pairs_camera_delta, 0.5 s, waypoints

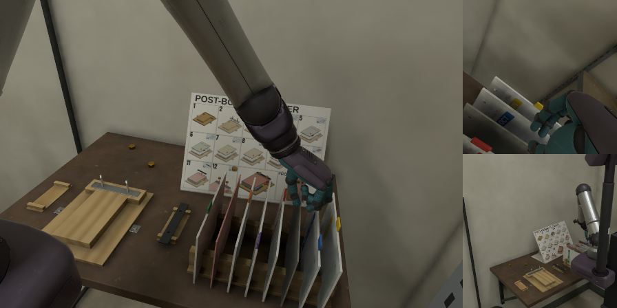R 146 97 593, -5 85 53, 98 15 -15, 10, tips 15 35 124, 23 61 125, 6 60 125, -10 40 66, -21 39 59. Base. Camera 592, 7 -84 -53

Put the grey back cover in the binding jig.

position x=+4 y=+5 z=+3 rotation rx=+0.2 ry=+1.2 rz=+0.1 grip=+2 thumb thumb_x=+0 thumb_y=-2 thumb_z=+0 index index_x=+1 index_y=+0 index_z=+0 middle middle_x=+0 middle_y=+1 middle_z=+0 ring ring_x=+0 ring_y=+0 ring_z=+1 little little_x=+0 little_y=+0 little_z=+0
